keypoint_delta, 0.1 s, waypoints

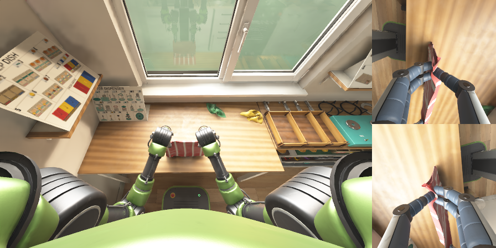R 98 729 313, 0 100 -1, -15 -1 -99, 0, tips 0 -7 144, 12 8 145, -12 7 146. L -111 727 312, 0 100 -1, -10 1 99, 0, tips 0 6 144, 12 -9 146, -12 -9 146. Base. Head 0 58. Camera 1708, 0 85 53, 100 0 0

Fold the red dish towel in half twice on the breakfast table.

R499455473502500499502500499t500526483i500481490m500478489 L497455473501500500501500500t500475484i500521490m500521490 B500500500 E501500
